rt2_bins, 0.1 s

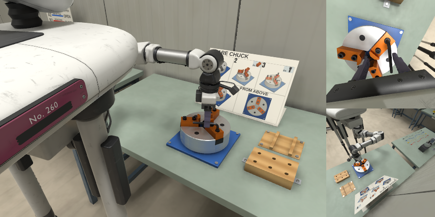R 548 -288 990, -1 0 -100, -98 -19 1, 65. Base. Camera -150 -406 1463, 79 33 -52, 36 -93 -4

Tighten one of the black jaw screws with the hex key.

0 124 124 128 128 127 122 178 128 128 128
